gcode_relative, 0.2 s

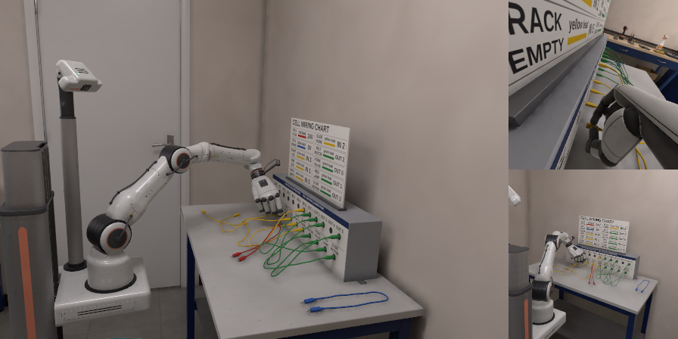R 761 119 48, 33 -7 -94, -19 -98 1, 0, tips 21 52 154, 27 77 157, 9 65 88, -14 61 79, -31 59 72. Base. Camera 66 -1282 573, 37 91 -20, 93 -37 4

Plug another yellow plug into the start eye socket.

G91 G1 X3.2 Y0.0 Z0.2
